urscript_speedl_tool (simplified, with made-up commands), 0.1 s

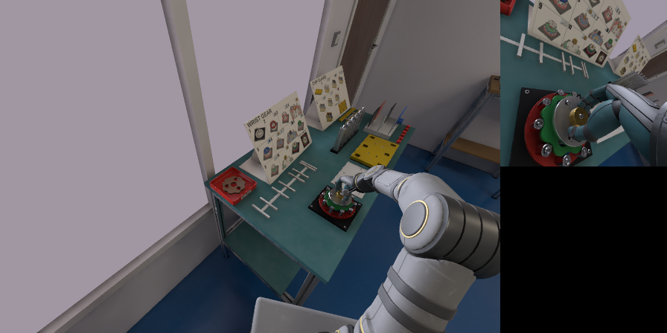R 349 596 483, 1 100 -3, -5 3 100, 36, tips 13 15 104, 21 63 105, 5 64 105. Base. Camera 1481, 0 68 73, 100 0 0

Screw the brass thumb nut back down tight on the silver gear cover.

speedl(in_tool([0.000, 0.000, 0.000, -0.01, -0.02, -0.06]), a=5)
rq_move(139)
set_thumb([0.000, 0.000, 0.000])
set_index([0.000, 0.000, 0.000])
set_middle([0.000, 0.000, 0.000])
set_base([0.000, 0.000, 0.00])
